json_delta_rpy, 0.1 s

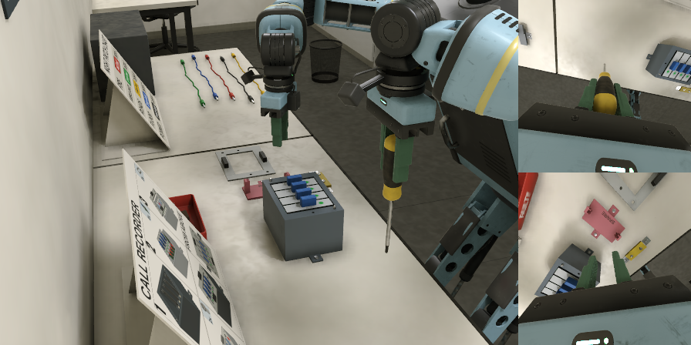R 472 -162 154, 0 0 -100, -60 -80 0, 28. L 435 313 311, -1 0 -100, 1 -100 0, 29. Base. Camera 794 965 702, -20 -85 -48, -97 25 -4

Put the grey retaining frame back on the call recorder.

{"right": {"position": {"x": -0.8, "y": -14.7, "z": -0.3}, "rotation": {"roll": -0.2, "pitch": 0.2, "yaw": -3.3}}, "left": {"grip": 0.00}}
